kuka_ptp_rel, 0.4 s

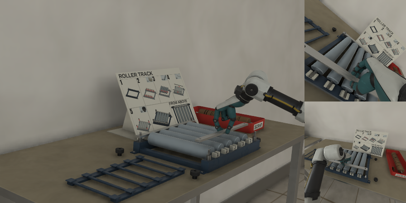R joints 13 33 101 24 -76 19, 501 -419 110, 1 2 -100, 97 -23 0, 14, tips 15 31 124, 23 60 125, 6 61 125, -10 43 56, -22 42 51. Torso joints 428. Base. Camera 90 1221 532, 39 -90 -19, -91 -40 5

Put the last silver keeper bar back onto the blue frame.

PTP_REL {A1 -8.38, A2 5.79, A3 6.46, A4 1.81, A5 2.78, A6 7.07}
GRIP(0.6)
